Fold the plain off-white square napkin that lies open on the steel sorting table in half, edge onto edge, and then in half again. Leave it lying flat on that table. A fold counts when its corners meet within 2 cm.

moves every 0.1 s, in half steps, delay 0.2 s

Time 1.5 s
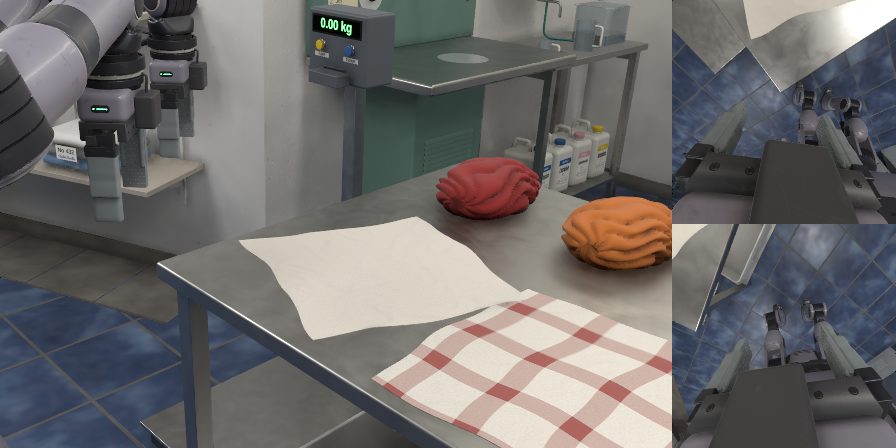C522 R441576454500600501497501400094e437533382 L443583532501600501497501400094e385530576

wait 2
L502500504500498500500
L503500510498494498500
L505502518498490496500e488512507
L505504526498488496500e484512507
L506504530498486496500e479516511
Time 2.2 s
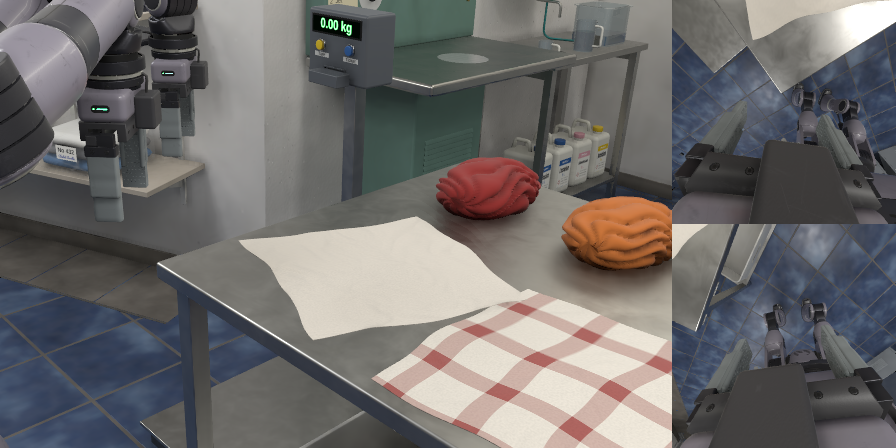C522 R441576453500600501497501400094e437533382 L443583533502600500500500400094e385530576

L508506534496482494500e477524513
L510510539494480494500e477528513
L510514543494478494500e477532513
L510518543492478494500e479538513
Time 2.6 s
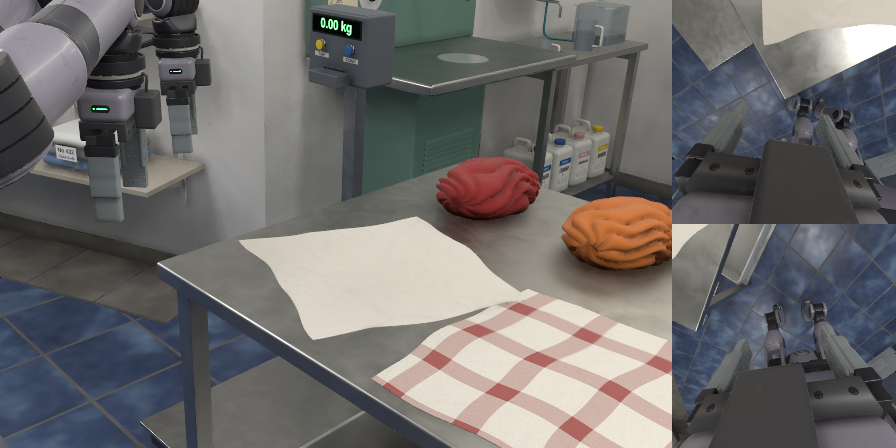C522 R441576454500600501497501400094e437533382 L445585541506600497514496401094e379536579

L512524541492476494500e483546513
L514530535492478496500e491550512
L516534529492480498500e497552510
L519536523490480497500e500552508
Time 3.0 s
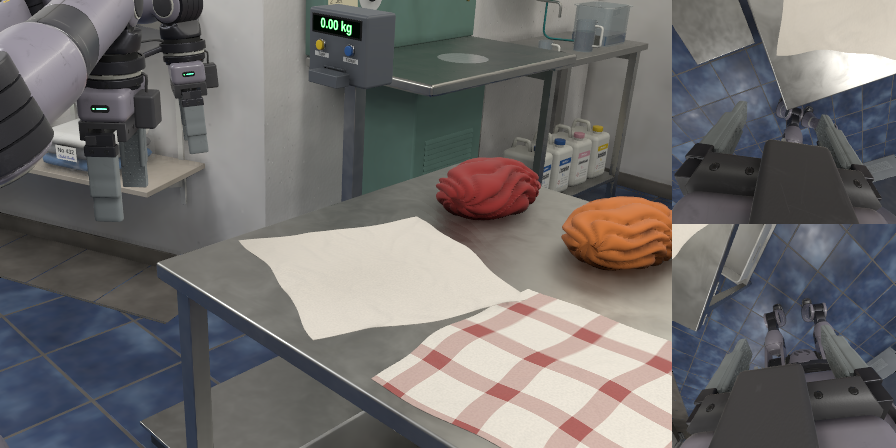C522 R441576454500600501497501400094e437533382 L447590549511599493529490405094e376545582

L523540515490482497500e508556506
L528542507492486498500e518554503
L532544498494490498500e524556501
Re500500500 L537542490496492500500e534550496
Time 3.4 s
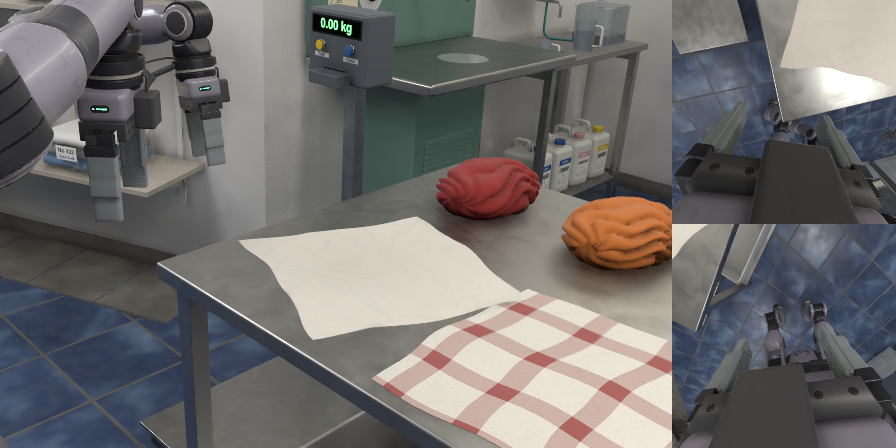C522 R441576454500600501497501400094e437533382 L452598553514598487541483410094e378557583

L541540480498494500500e542542494
L548534472e555536489
L550530469504500498500e555528487
L546524470506502498500e555516485
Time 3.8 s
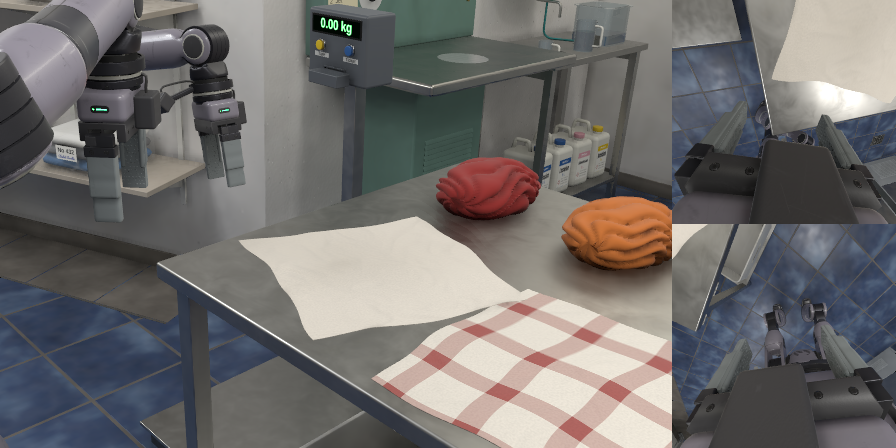C522 R441576454500600501497501400094e437533382 L460606550515598486545481413094e386566582

L546516468508504496500e555510483
L546508470510504497500e551506483
L544504472514504497500e553496481
L541500476514504495500e549490481
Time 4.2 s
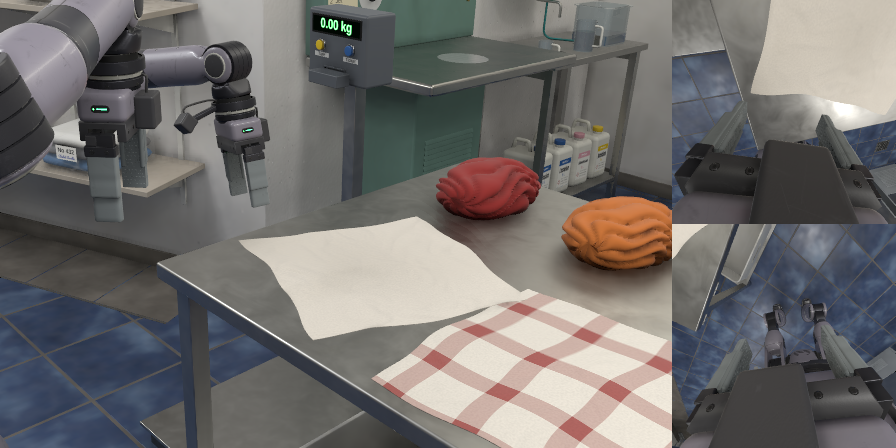C522 R441576454500600501497501400094e437533382 L470610543516598491542485411094e397569578

L537496478514504495500e543484482
L533494482514504495500e539486482
L531492486512502495500e533488484
L527490489512502495500e525488487
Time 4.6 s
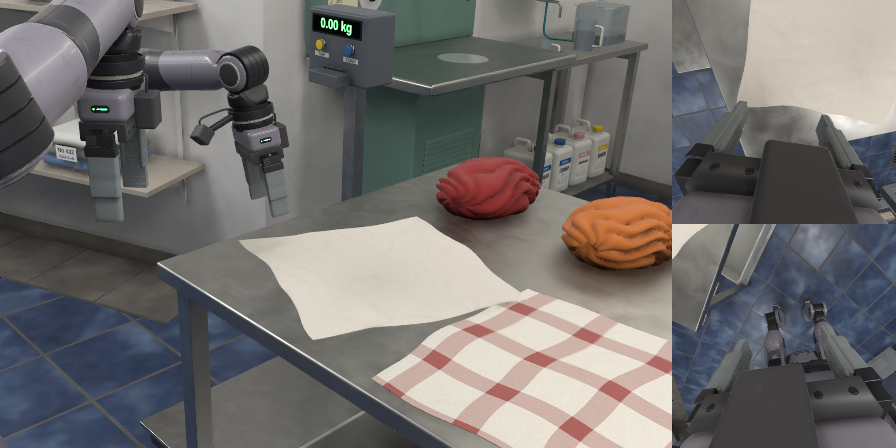C522 R441576454500600501497501400094e437533382 L478609539519598501540493408094e406566574

L520490493510502495500e521484489
L514492495508502496500e517486491
L510494499e512492493
L506498498502500498500e506496496
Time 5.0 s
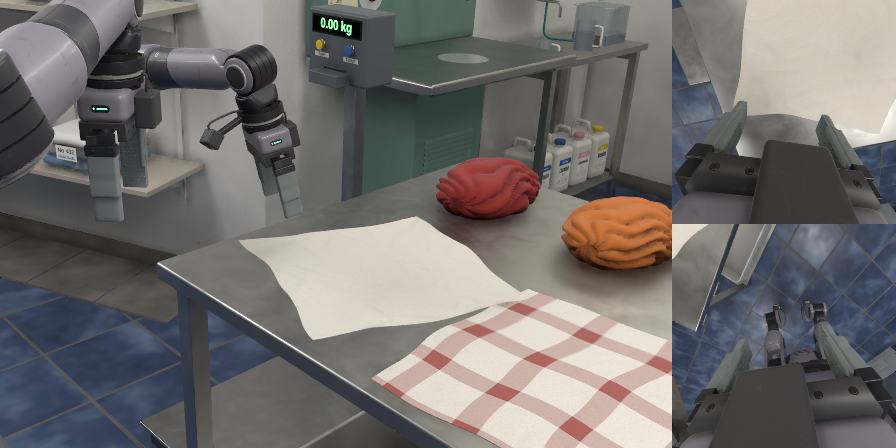C522 R441576454500600501497501400094e437533382 L483607537522597508538499408094e411563572

hold
hold
hold
L504520504
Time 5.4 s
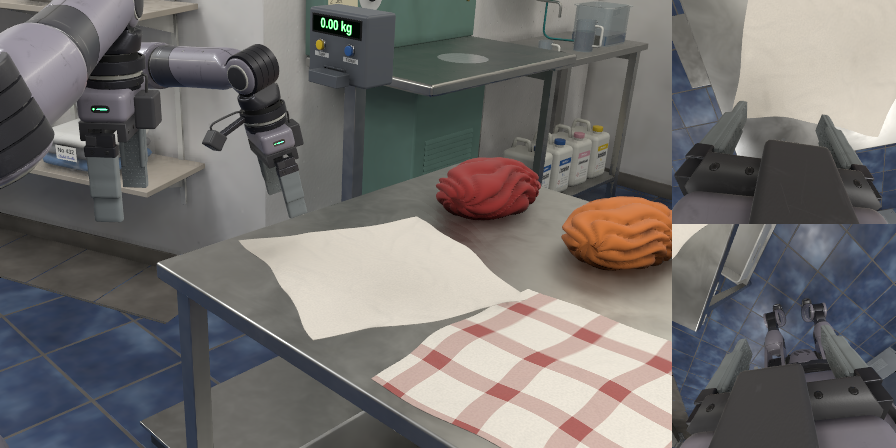C522 R441576454500600501497501400094e437533382 L483607537523597509538500408094e412563571

L510544509
L513564511
L516570509
L512570507
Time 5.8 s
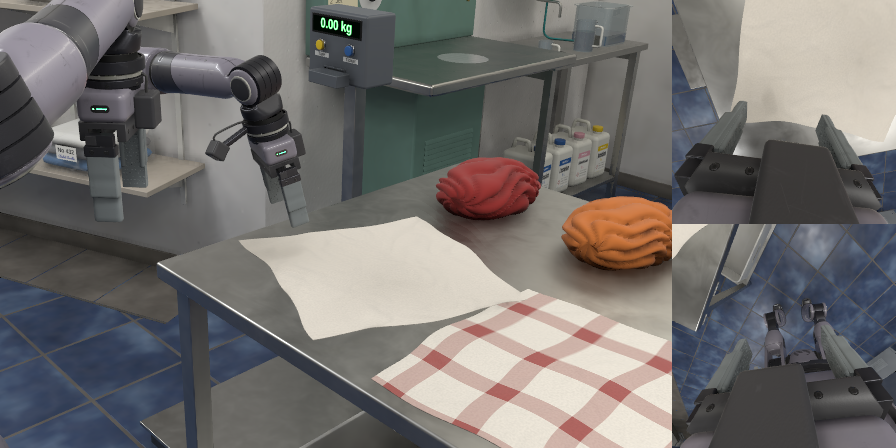C522 R441576454500600501497501400094e437533382 L485615538523597509538500408094e412565571

L508564504
L504554502
L502542502
L500532500
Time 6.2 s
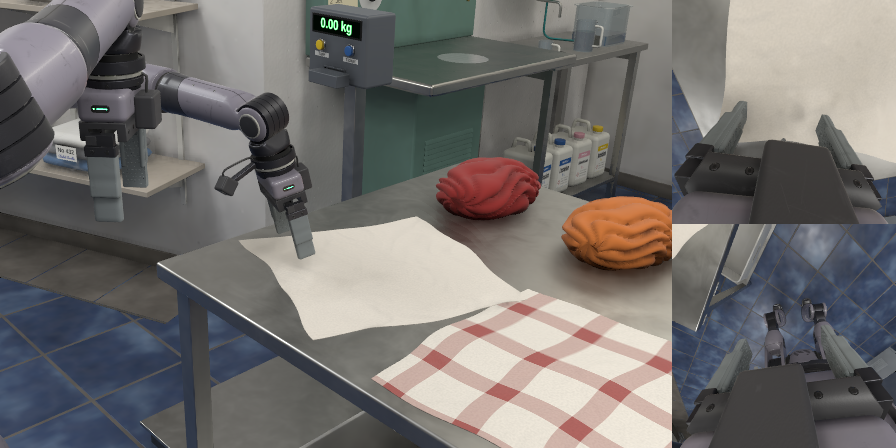C522 R441576454500600501497501400094e437533382 L487628539523597509538500408094e413570570

L500522500
L498514500
L498514500
hold
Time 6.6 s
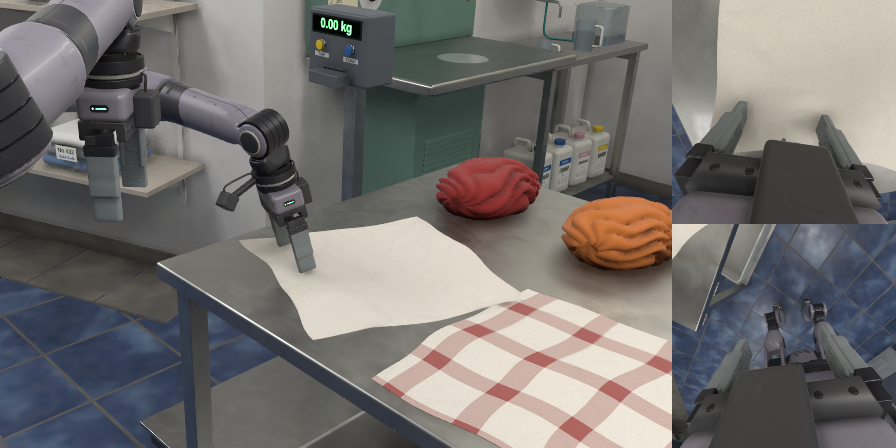C522 R441576453501600501497501400094e437533382 L487632539523597510538500408094e413571570

hold
L490512491498496502500
L483510483500492502500
L475510473500486502500
L470510466498482502500
L466510462498480502500e504496498
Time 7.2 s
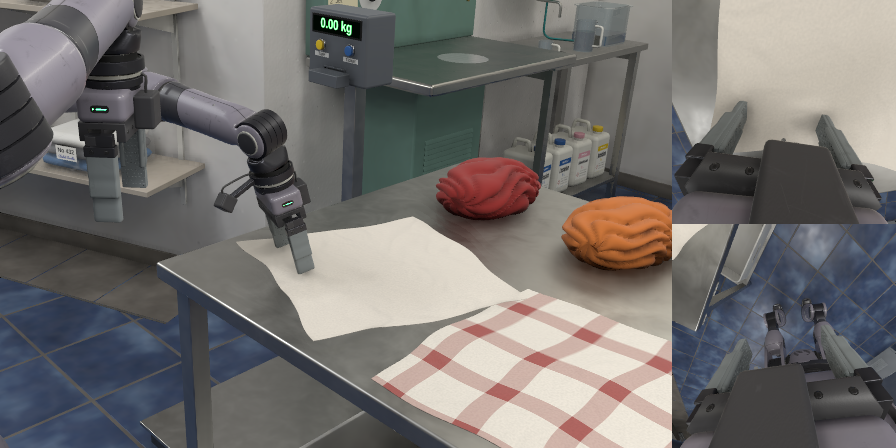C522 R441576453500600501497501400094e437533382 L486632537523597511542500409094e413571569

L466510458500480502500e508500494
L468510456500480502500e513504491
L470510454498480502500
L472510456498480502500
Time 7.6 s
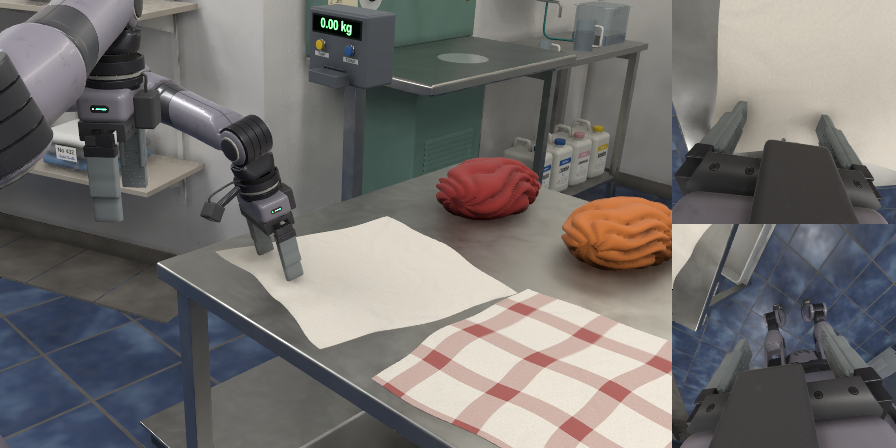C522 R441576453500600501497501400094e437533382 L480632531521597513553500415094e414571569

L474510457500480502500
L480510463500484502500
L483508473498488502500
L489508485
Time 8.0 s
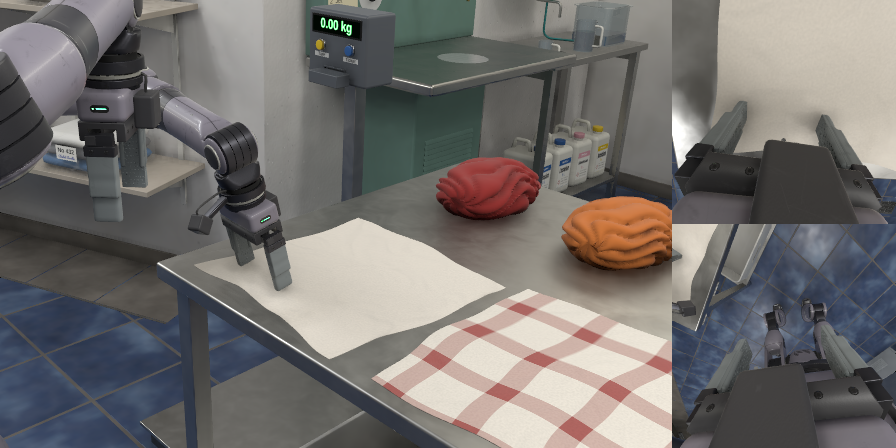C522 R441576453500600501497501400094e437533382 L475632521519597516565500424094e418573565

hold
L498508498500498500500
L498508498
hold
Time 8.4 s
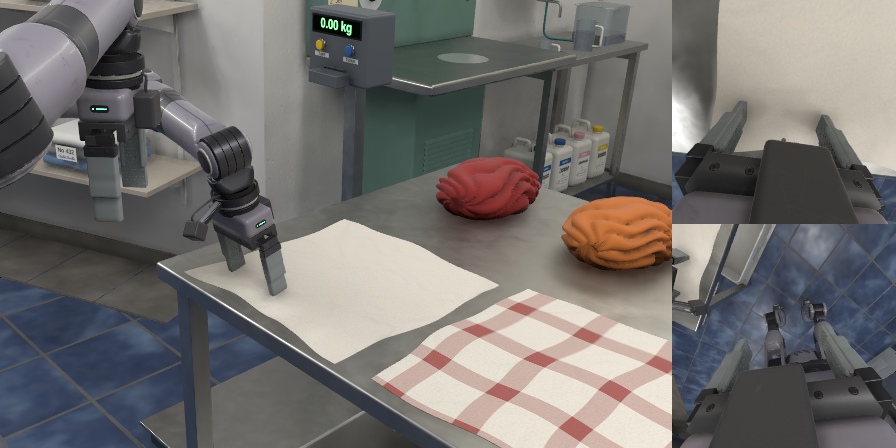C522 R441576453500600501497501400094e437533382 L473632518518597517568500427094e418573565

R502502502500498500471 L498506500
R511512513502494494500 L500490500
R523522523505488488500 L506472502
R532532534507480480500 L520450509504500496500
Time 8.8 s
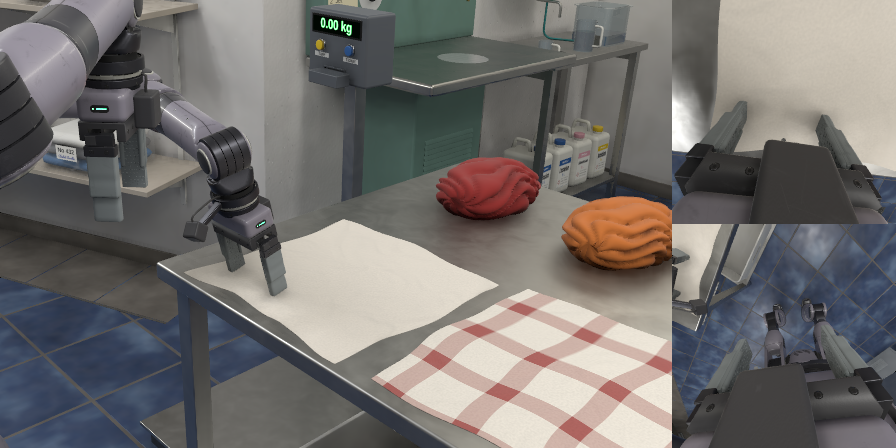C522 R442576454501600501498501400094e437534383 L473632518518597517569500427094e419573565

R538538542509476476500 L531440516509500490500
R540542546511472475500 L543442520511502489500
R542544546511472475500 L555448525511502489500
R540544546511472475500 L565456529513500487500
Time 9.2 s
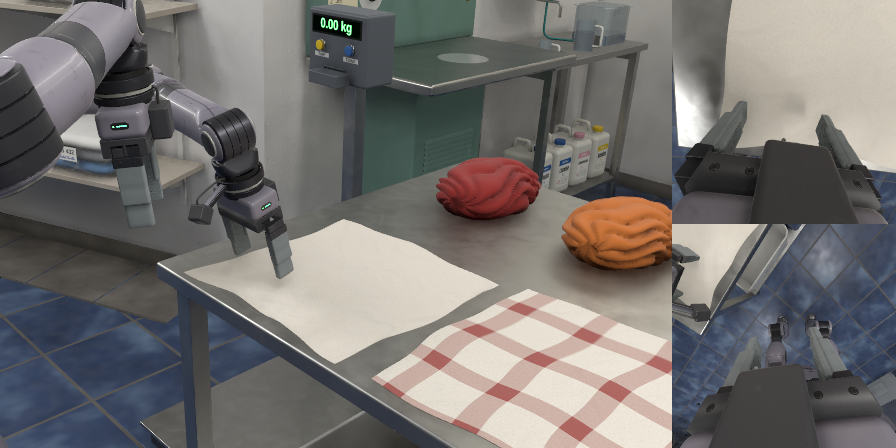C522 R449583461514599507513505401065e438537386 L478621520522595520568500427094e420569564

R540542548511474475500 L572462534513500485500
R540540548511474475500 L578470536513500485500e521484481
R542540546511474475500 L582476538513500485500e523482479
R540540546511472475500 L586480541515500485500
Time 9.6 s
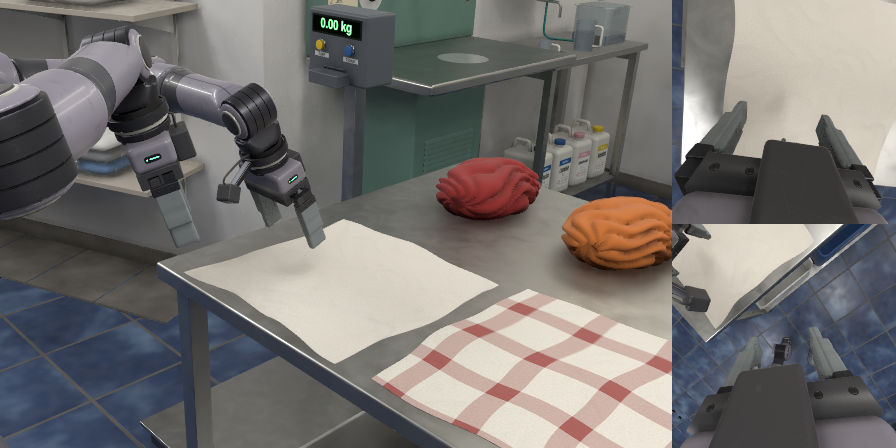C522 R456591470528594518531508405065e439541388 L489613526529592527568500427094e423567562

R540542546511472475500 L586486541515502485500
R540540548511474475500 L586492541515502485500
R538540548509474474500 L584496540513500485500
R536540548509474474500 L578502536513500487500
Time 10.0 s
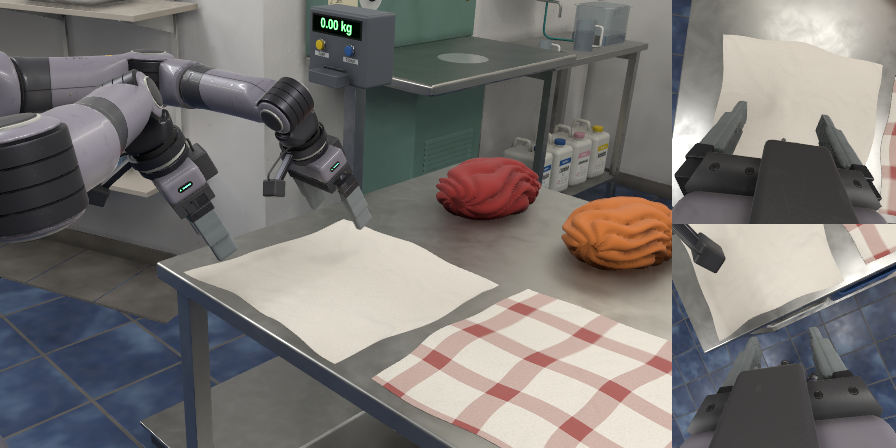C522 R466600481541585533553507415065e441549391 L509609535540584537568500427094e429565555

R536536544511474477500 L570506532511502487500
R530532538509478480500 L557508525509502488500
R522524529507484484500 L541508520506500492500
R511512517505492490500 L520508509504500496500
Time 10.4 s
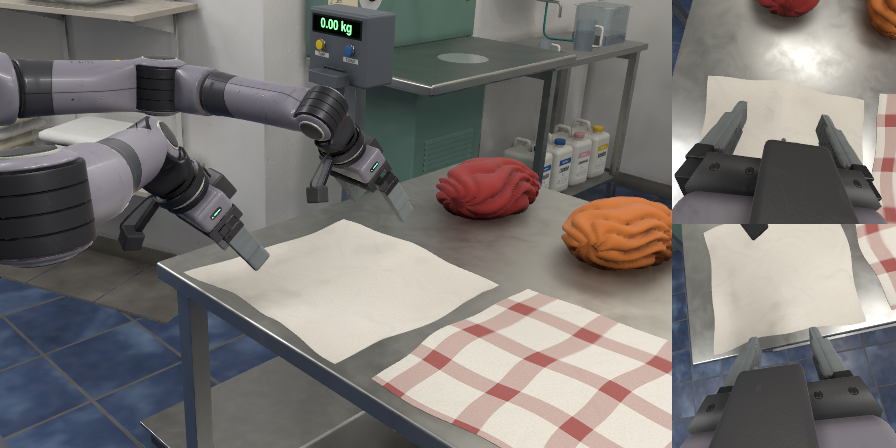C522 R472607490547576545567503426065e441554394 L523609542546578543568500427094e433566550

L506504502
R500500500
hold
R502502502 L502504502500500500471
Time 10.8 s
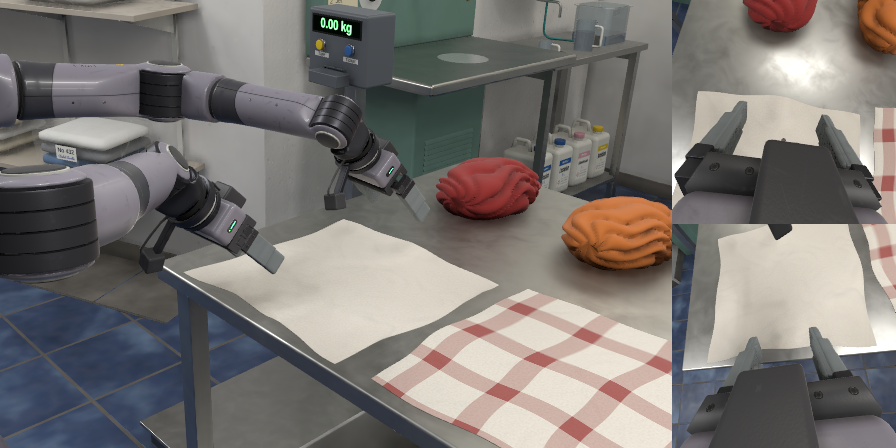C522 R475610494549571551572500431065e441558395 L528610544549575545568500426094e435567546

R511514513 L511516511
R521528525 L523530519
R528544532 L531544526
R530552534 L533554528500502500500
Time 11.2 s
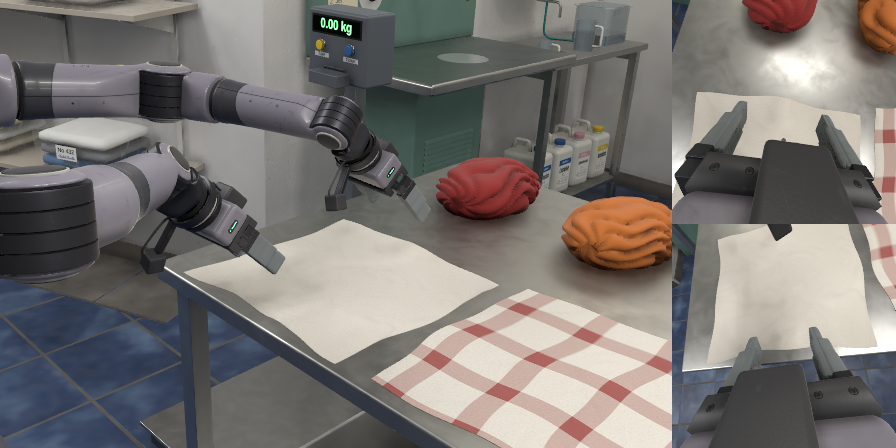C522 R477612495549571551572500431065e440560398 L530612546549575545568500426094e436568544

R525556527 L525558523
R517554519500502500500 L519556515
R509548511 L510548507
R504538504 L504540502
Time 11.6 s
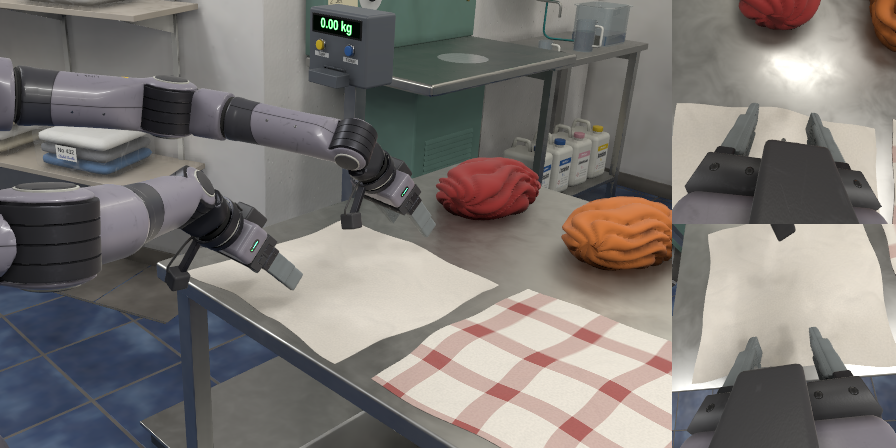C522 R482623501549571551572500431065e438567406 L536623551549575545567501426065e439574537

R500530500 L500530502
R500522500 L500522500
R500512500 L498516500
hold
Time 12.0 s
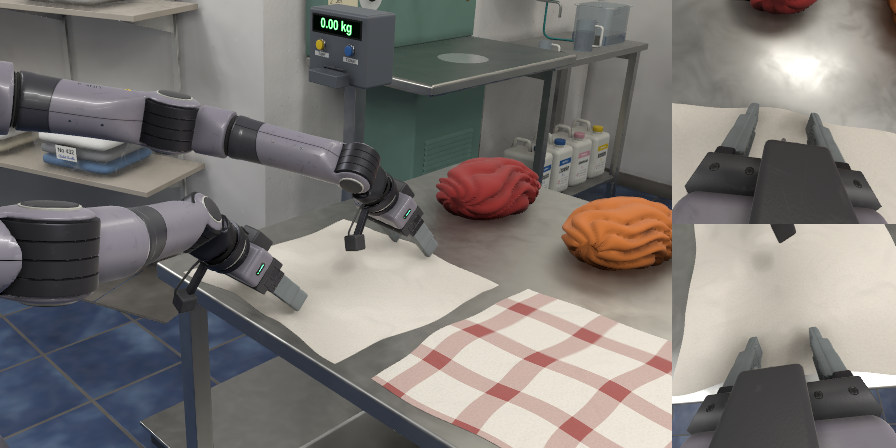C522 R483630503549571551572500430065e437571408 L537630552549574545567500426065e439576534

hold
R500514500498500502495 L500516500498500502495
L500514500
hold
hold
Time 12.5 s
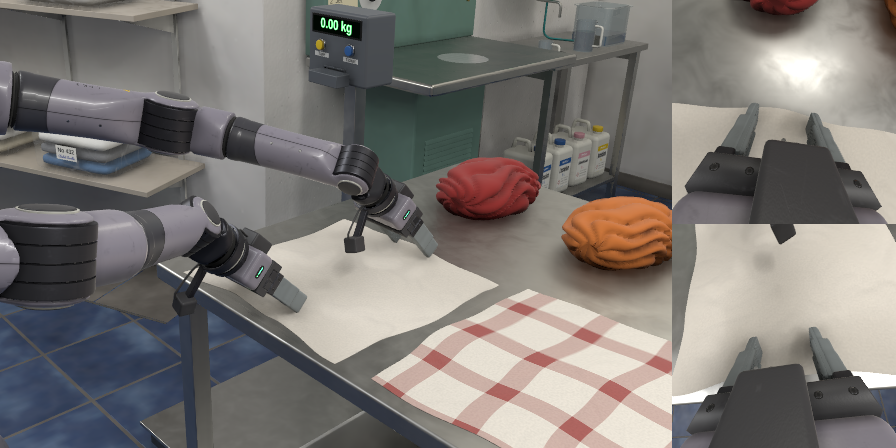C522 R483630502550570551572501430065e437571408 L537630552550574545567500426065e439577534

L500514500498500502495
R502514498498500502495
L500514500498500502495
R502514498498500502495
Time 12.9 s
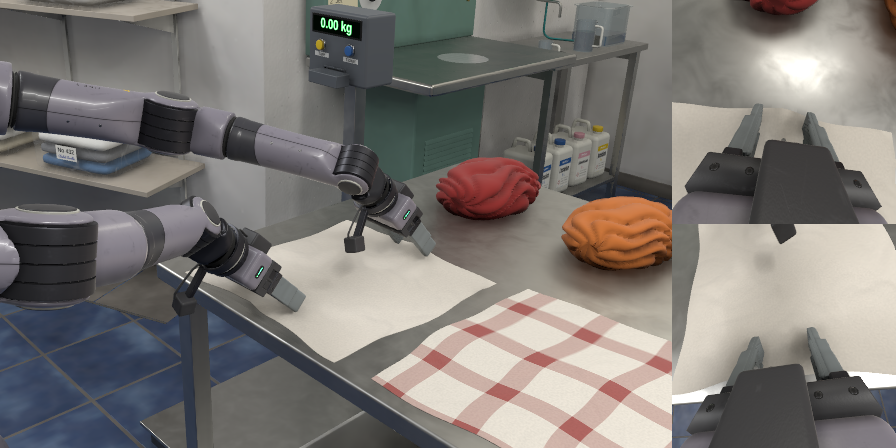C522 R483630503550570551572501430060e437571408 L537630551550574545567500426055e439577534

L500514500500500502495
R502514498496500502495
L498514500498500502495
R502514498498500502495
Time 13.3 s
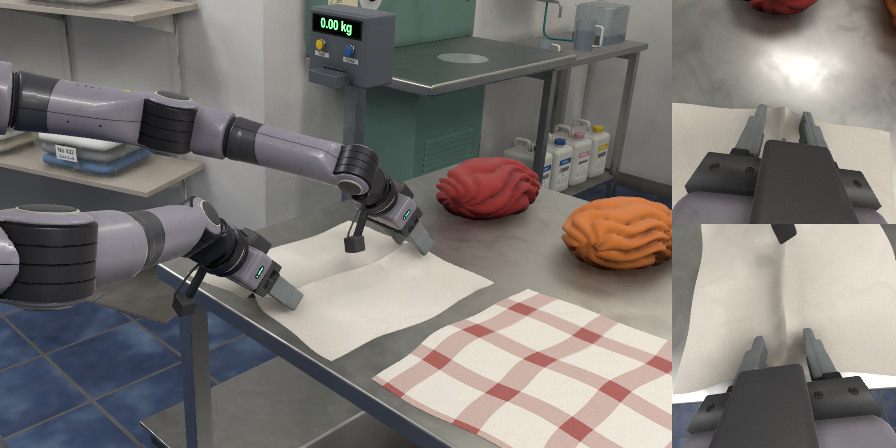C522 R483630503549570552572501430046e437571408 L537630551550574545567500426045e439577534

L498514500498500502495
R502514498498502502495
L500514500500500502495
R502514498498502502495
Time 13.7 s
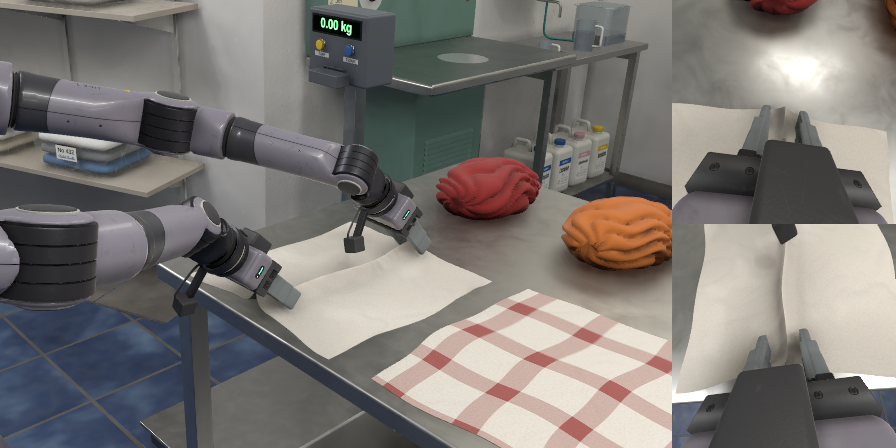C522 R483630503549570552572501431036e437571408 L537630551551574545567499426035e439577534

R502514498498500502500 L500514500498500502495
R502514498496500502495
L500514502498500502495
R502514498498500502495
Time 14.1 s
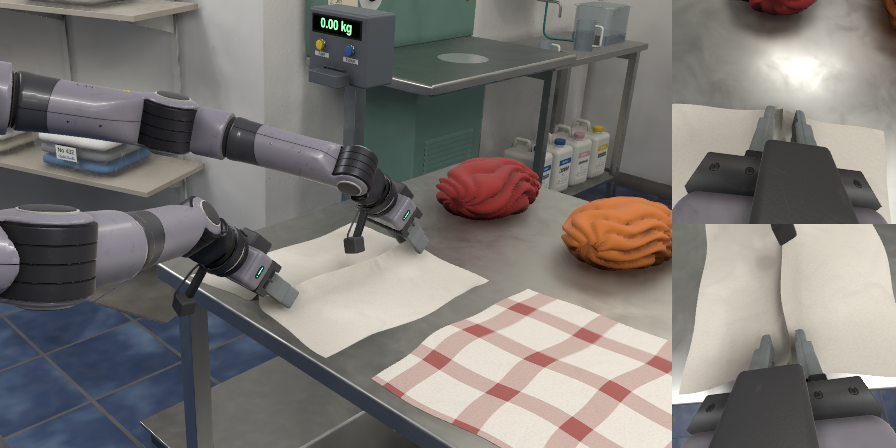C522 R483630503549570552572501431026e437571408 L537630551551574545567499426026e439577534

L500514500500500502495
R502514498498502502495
L500514500498500502495
R502514498498500502495
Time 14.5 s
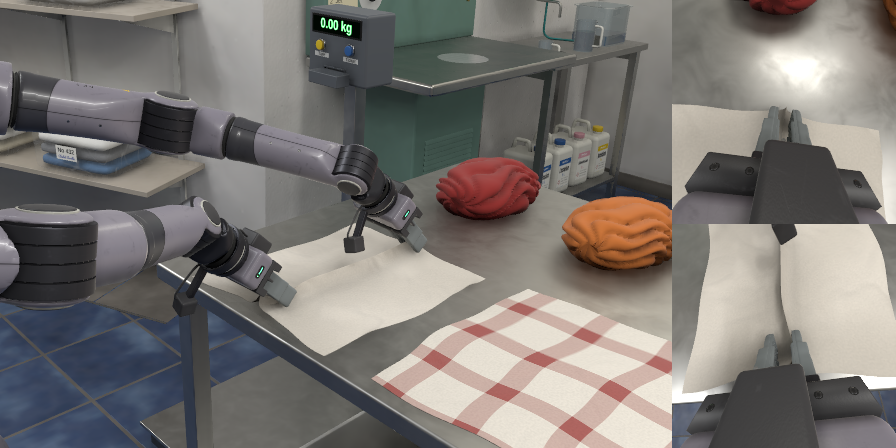C522 R483630503549570552572500431017e437571408 L537630551551574545567500426016e439577534

L500514500498500502497
R502514496498500502496
L500514500500500504497
R502514498498502502497
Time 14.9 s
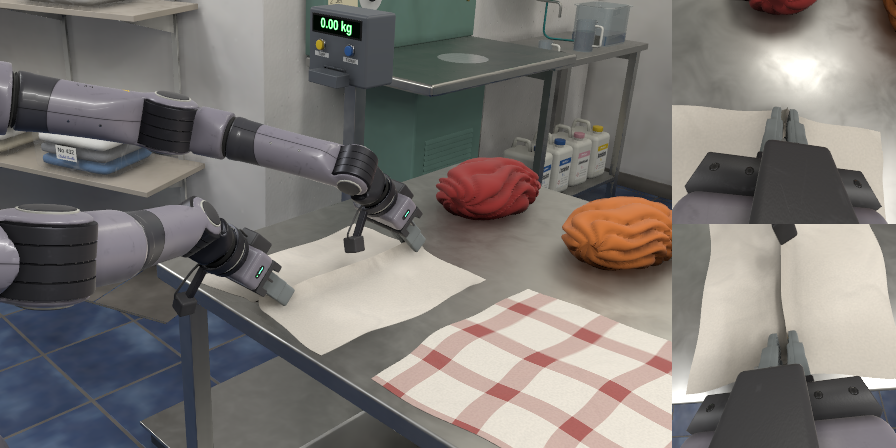C522 R483630503549570552572500431010e437571408 L537630551551574545567499426009e439577534

L498514502500500502497
R500514498496500502497 Le500496504
hold
hold
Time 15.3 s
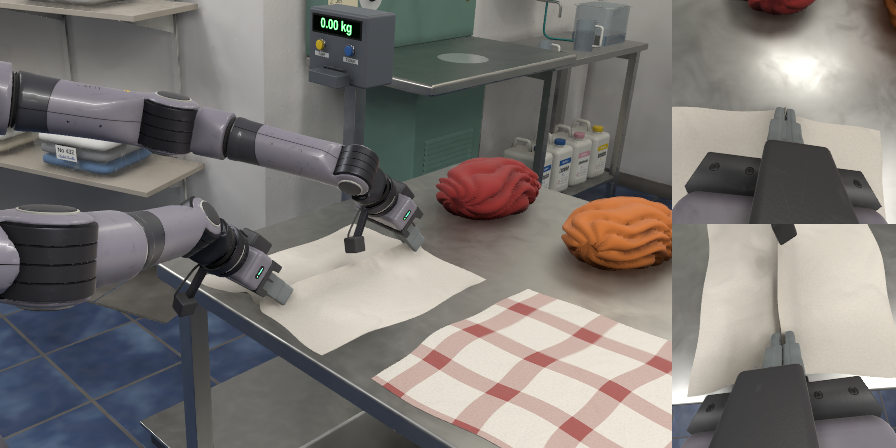C522 R483630503550570552572500430002e437571408 L537630551551574545567499425002e439576534

hold
R500492498 L500492502498498504505
R502468496498500502505 L500468500
R504444492 L506444498500500500500
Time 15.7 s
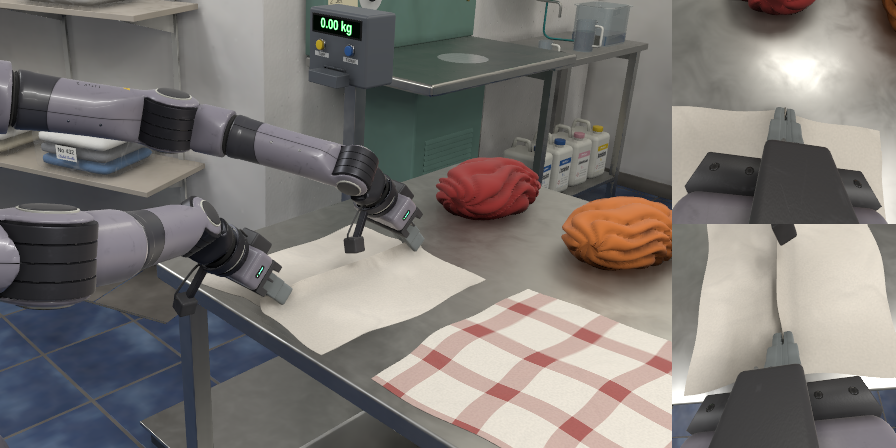C522 R483630502549570551572500430002e437571408 L537629551550574545567500426002e439575534

R505432486 L510430495
R509430480 L517428489500500498500
R515430475498500500500 L521430485498500496500
R520432469496500500500 L523430481497500490500
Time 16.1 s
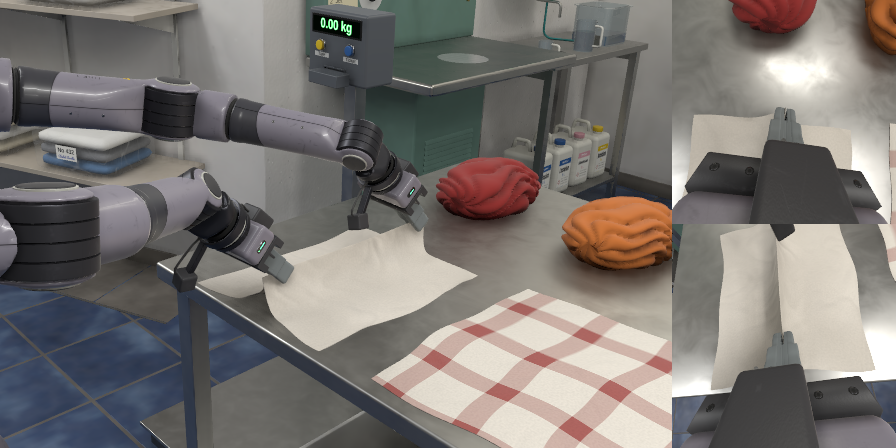C522 R485617500550570551572500431002e439563404 L539617550550575544567499426002e440570535

R524434463496500498500 L527430479495498486500
R530438456494498496500 L529434476491498480500
R537440450492498496500 L532438472489498475500
R541448446490498493500 L530446472486498469500
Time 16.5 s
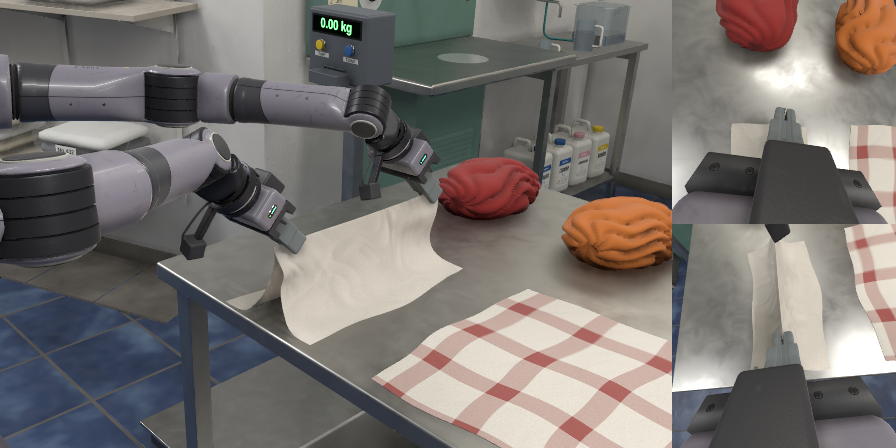C522 R490603493551570550572496431002e440554397 L544602544556572541567490426002e442564533

R543456444488498493500 L532452470484496465500e495492514
R545464442488498491500 L530462470484494465500e493496512
R547470440490498491500 L532468466484494465500e498498502
R550478435490498491500 L536478462484494467500
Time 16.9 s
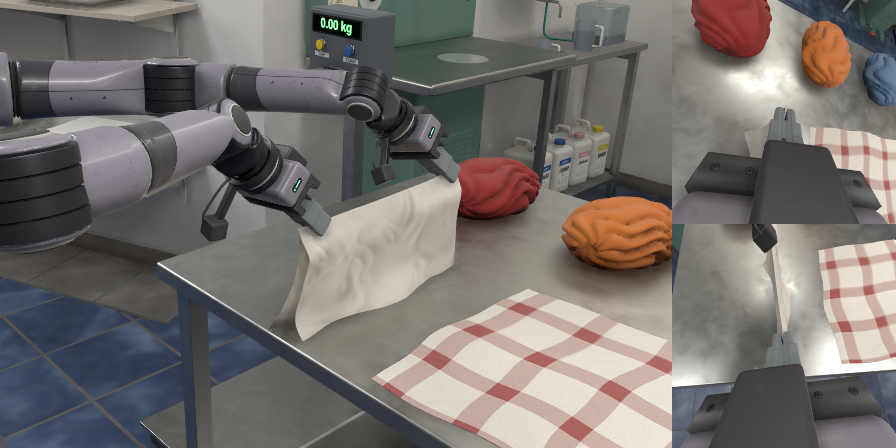C522 R499593482554570546573488433002e441549391 L549592537570563534563467430002e441562535

R552482435490498493500 L538482458486494469500
R545490442492498496500 L536490464489494477500
R534496456 L529496474495496488500
R519502473 L519500487
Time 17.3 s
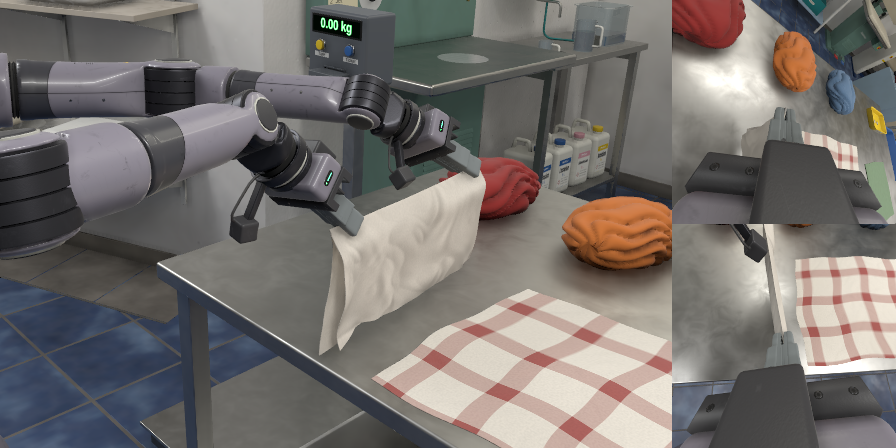C522 R508589472557569544573481435002e441548386 L555588528580552531558450436002e442563532

hold
L502500506500498498500
L502502508
hold
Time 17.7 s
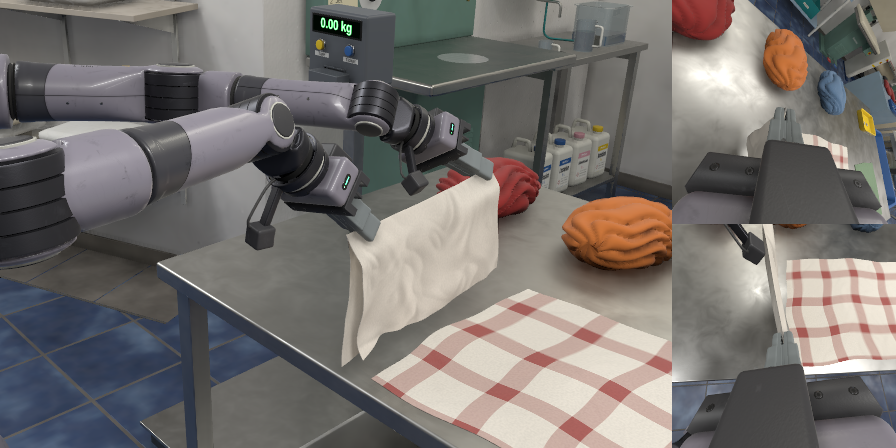C522 R512588468557569544573480435002e441548383 L558588525581550530556447437002e444563525

L502502506
hold
hold
hold
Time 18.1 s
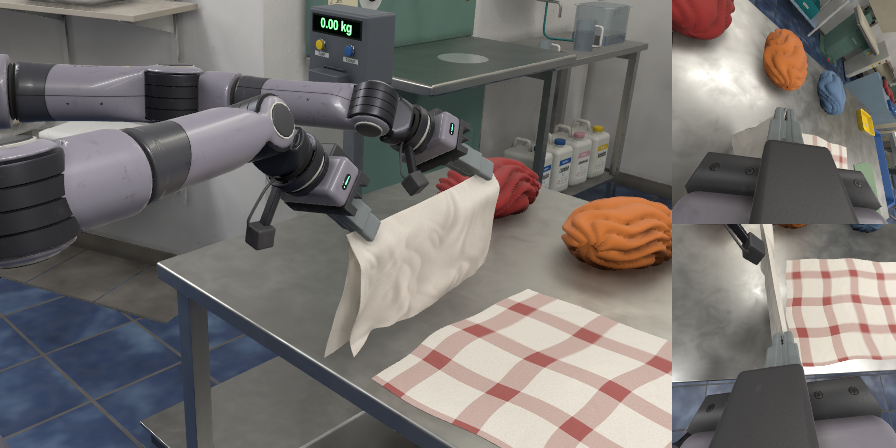C522 R512589468558569544573480435002e441548383 L559588525581550530556446437002e444563525

hold
hold
hold
hold
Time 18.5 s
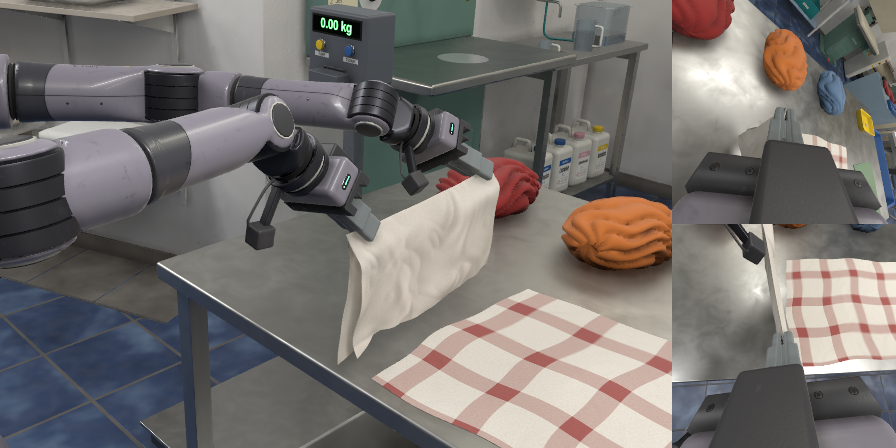C522 R512589468557569544573480435002e441548383 L559588525581550530556446437002e444563525

hold
hold
hold
hold
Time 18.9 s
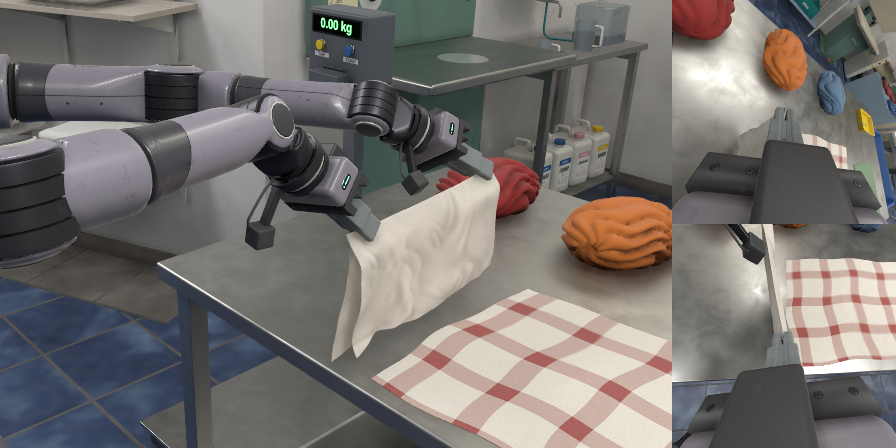C522 R512589468557569544573480435002e441548383 L559588525581550530556446437002e444563525

hold
hold
hold
R492518502 L495516514
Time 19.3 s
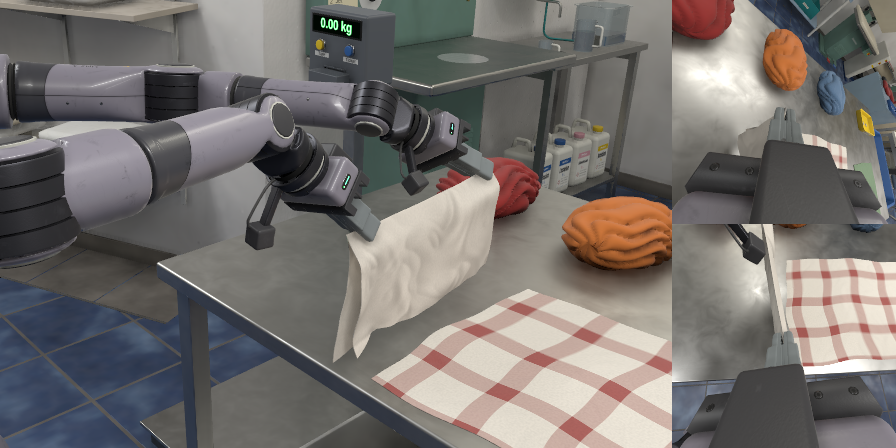C522 R512589468557569544573480435002e441548383 L559588525581550530556446437002e444563525

R485534509 L487532523
R475546523 L478546535
R468548530500500500500 L472548543500498502500
R460548536502498500500 L465546548
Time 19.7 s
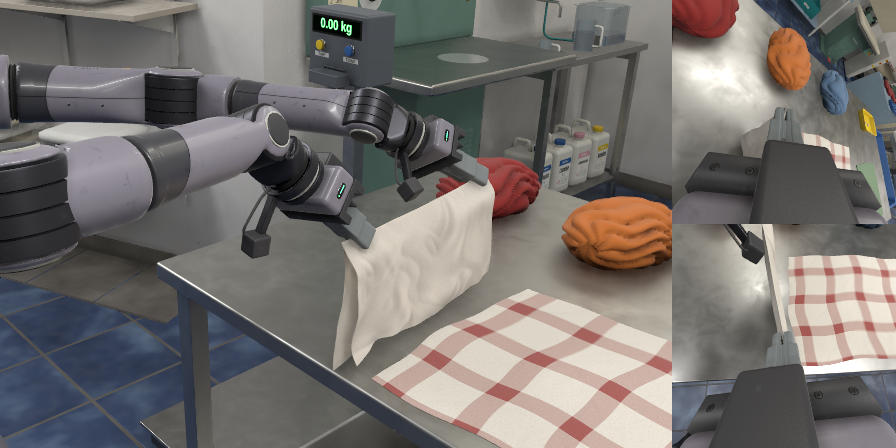C522 R510593469558569543573480435002e441549383 L557592527581550530556446437002e443565528

R458546538502498500500 L461544552500496504500
R456544542504496500500 L459542554498496506500
R454544544504496500500 L459540554498496508500
R454542542504496500500 L459538554498498508500e469504550
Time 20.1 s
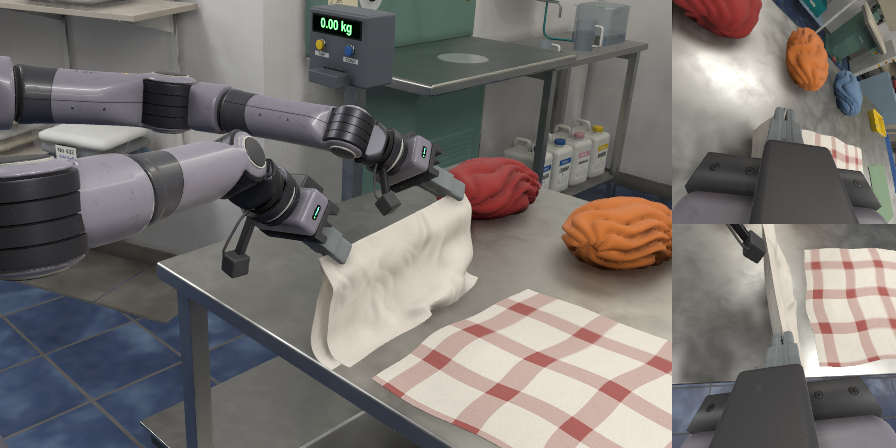C522 R503601478557568546574481436002e441553387 L549601535580552530558447438002e438570540

R454542544506494500500 L459540554498498508500
R454542544506494500500 L457540556498496508500
R454542544506494500500 L459540556496496508500
R452540544506494500500 L459538556496496508500
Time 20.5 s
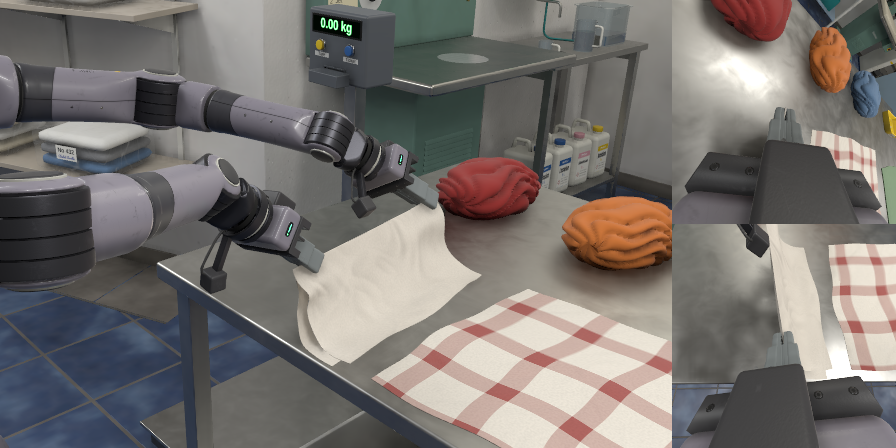C522 R493611488556565552577484438002e441559392 L540610546576558529562449440002e430572553

R452540544506494500500 L459538556498496508500
R452542544506496500500 L459538554498496508500
R454542544504496500500 L459538554498498506500
R454540544502496500500 L459536554498498504500
